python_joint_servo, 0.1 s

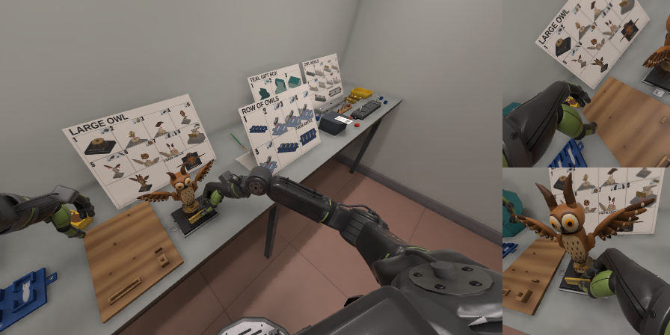R joints 35 34 -45 106 61 -52 47, 468 -8 55, -21 68 -70, 96 27 -3, 0, tips 15 38 124, 16 53 126, 6 45 64, -10 42 57, -22 41 52. L joints 117 66 -119 123 63 -62 66, 466 263 153, 0 -1 -100, -100 0 0, 41, tips 15 -19 124, 24 -75 125, 6 -75 125, -10 -41 66, -22 -39 59. Torso joints 376. Base. Camera 99 -30 551, 68 -27 -68, -37 -93 0
right.servo_j([0.616, 0.587, -0.793, 1.848, 1.057, -0.907, 0.822])
right.gripper.move(0.000)
right.move_thumb(0.015, 0.038, 0.124)
right.move_index(0.016, 0.053, 0.126)
right.move_middle(0.006, 0.045, 0.064)
right.move_ring(-0.010, 0.042, 0.057)
right.move_little(-0.022, 0.041, 0.052)
left.servo_j([2.044, 1.150, -2.071, 2.153, 1.107, -1.078, 1.145])
left.gripper.move(0.041)
left.move_thumb(0.015, -0.019, 0.124)
left.move_index(0.024, -0.075, 0.125)
left.move_middle(0.006, -0.075, 0.125)
left.move_ring(-0.010, -0.041, 0.066)
left.move_little(-0.022, -0.039, 0.059)
torso.move(0.376)
base.move(0.000, 0.000, 0.000)

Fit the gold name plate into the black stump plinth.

right.servo_j([0.600, 0.588, -0.789, 1.862, 1.024, -0.895, 0.844])
right.move_thumb(0.017, 0.046, 0.122)
right.move_index(0.017, 0.046, 0.124)
right.move_ring(-0.010, 0.043, 0.057)
right.move_little(-0.021, 0.041, 0.053)
left.gripper.move(0.042)
left.move_thumb(0.015, -0.018, 0.124)
left.move_index(0.024, -0.074, 0.125)
left.move_middle(0.006, -0.074, 0.125)
left.move_little(-0.021, -0.039, 0.059)
base.move(0.000, 0.000, 0.001)
